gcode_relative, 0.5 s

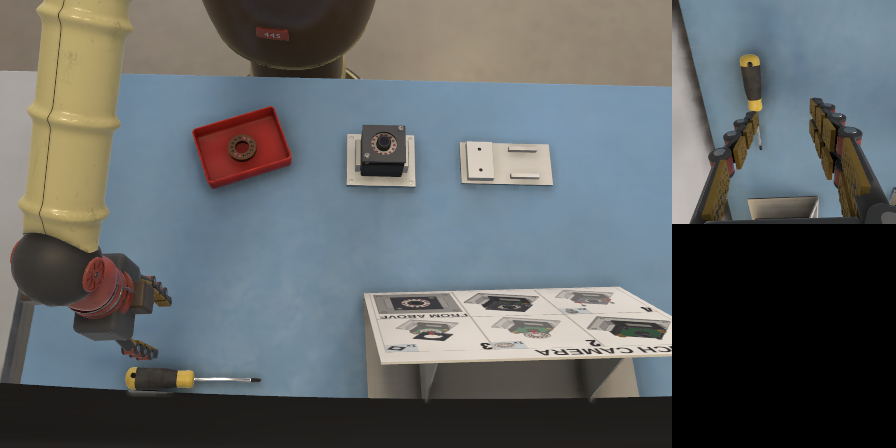R 784 -64 144, 0 7 -100, -99 -14 -1, 60. Base. Camera 934 202 1029, -35 -3 -94, -13 99 1

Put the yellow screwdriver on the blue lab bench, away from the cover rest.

G91 G1 X-5.4 Y0.2 Z4.5 A0.0 B0.1 C0.0 S74.6
